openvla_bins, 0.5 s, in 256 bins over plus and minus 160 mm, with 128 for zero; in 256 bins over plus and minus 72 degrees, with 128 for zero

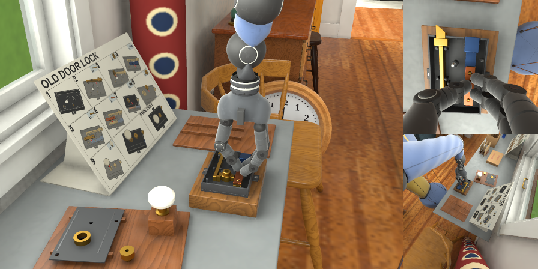R 91 66 937, 1 88 47, 97 10 -22, 0, tips 0 -10 177, 15 9 178, -15 9 178. Base. Camera 580, 0 -88 -47

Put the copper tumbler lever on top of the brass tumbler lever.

128 128 128 128 128 128 11 128 119 130 128 136 130 128 136 129 128 128 128
